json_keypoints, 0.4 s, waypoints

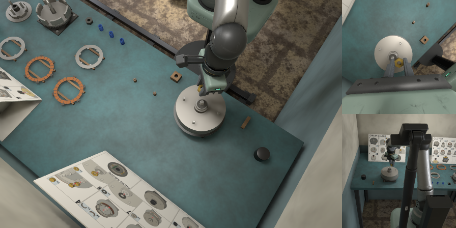R 496 204 179, 10 -10 -99, -71 -71 0, 23. Camera 811 318 863, -27 -19 -94, -58 81 0
{"arm": {"points": [484.0, 215.7, 298.1, 511.1, 218.8, 179.2, 480.5, 188.3, 179.3]}}

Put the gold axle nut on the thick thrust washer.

{"arm": {"points": [473.9, 226.4, 279.4, 493.4, 232.0, 160.6, 487.7, 212.4, 160.5]}}
